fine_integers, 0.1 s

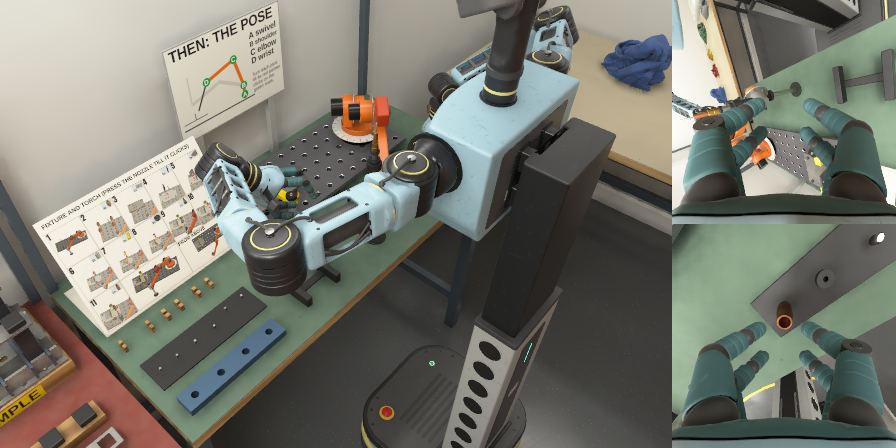R 327 -266 947, 0 0 -100, -60 -80 0, 35, tips 19 -26 131, 19 25 131, -19 26 131, -19 -26 131. L 334 249 1130, -31 -67 -67, 23 63 -74, 38, tips 18 27 131, 19 -27 131, -19 -27 131, -19 27 131. Base. Camera -360 886 1987, 48 -52 -70, -74 -68 -1
32741,-26619,94738,-29766,9909,30,3512,1866,-2589,13128,1857,2543,13126,-1857,2579,13128,-1857,-2587,13142,33380,24910,113006,-5123,-26554,11650,3841,1845,2740,13063,1857,-2721,13074,-1857,-2707,13108,-1857,2673,13115,0,0,0

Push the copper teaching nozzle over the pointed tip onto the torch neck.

32738,-26639,92025,-29770,9895,16,3474,1866,-2592,13126,1857,2543,13120,-1857,2607,13125,-1857,-2597,13137,33395,24903,113000,-5114,-26546,11645,3847,1841,2727,13060,1857,-2751,13066,-1857,-2705,13114,-1857,2620,13122,0,-2,0
